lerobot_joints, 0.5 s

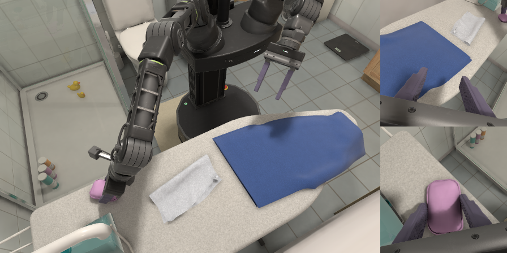R joints 33 53 -8 41 -43 69 95, 496 -722 903, -20 -49 -85, -87 48 -7, 59. L joints -16 21 18 122 0 6 -31, 480 -143 1017, 39 -63 -67, -85 -53 1, 60. Torso joints 545. Camera 855 -582 1625, -51 22 -83, 45 89 -4
{"right_j1.pos": 33.5, "right_j2.pos": 53.5, "right_j3.pos": -7.9, "right_j4.pos": 40.7, "right_j5.pos": -43.1, "right_j6.pos": 69.4, "right_j7.pos": 95.0, "right_grip.pos": 53, "left_j1.pos": -16.0, "left_j2.pos": 20.9, "left_j3.pos": 18.0, "left_j4.pos": 122.2, "left_j5.pos": 0.1, "left_j6.pos": 5.9, "left_j7.pos": -31.3, "left_grip.pos": 55, "t1.pos": 545.3}

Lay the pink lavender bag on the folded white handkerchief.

{"right_j1.pos": 31.7, "right_j2.pos": 51.1, "right_j3.pos": -8.1, "right_j4.pos": 40.0, "right_j5.pos": -42.7, "right_j6.pos": 72.7, "right_j7.pos": 93.7, "right_grip.pos": 37, "left_j1.pos": -15.9, "left_j2.pos": 20.9, "left_j3.pos": 18.0, "left_j4.pos": 122.2, "left_j5.pos": 0.1, "left_j6.pos": 5.9, "left_j7.pos": -31.3, "left_grip.pos": 55, "t1.pos": 545.3}
